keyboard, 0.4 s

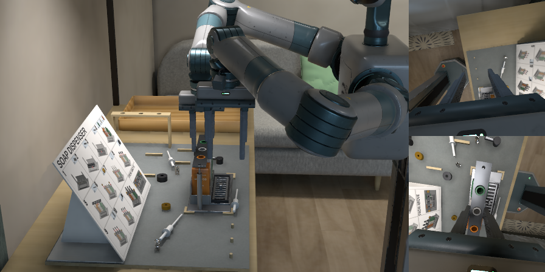R -11 661 1594, 0 100 -2, 100 0 -7, 37. L 46 535 1253, 0 100 0, -100 0 7, 63. Base. Camera 1661, 0 37 93, 100 1 0

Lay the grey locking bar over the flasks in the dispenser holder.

R> f3 s1 i1 x37
